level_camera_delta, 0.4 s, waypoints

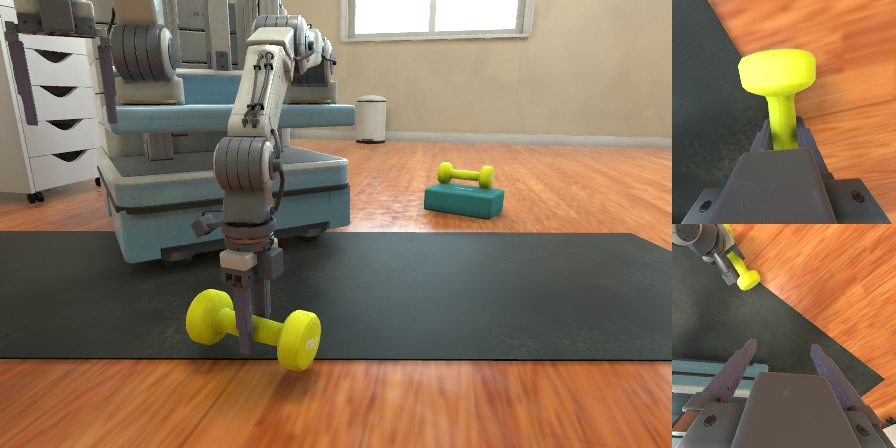R -349 23 585, 0 100 0, -86 0 -52, 80. L -113 324 533, 0 100 0, -39 0 -92, 31. Camera 372, 0 28 96, 100 0 0

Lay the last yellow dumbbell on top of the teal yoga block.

R500500500 L528411522500500500469
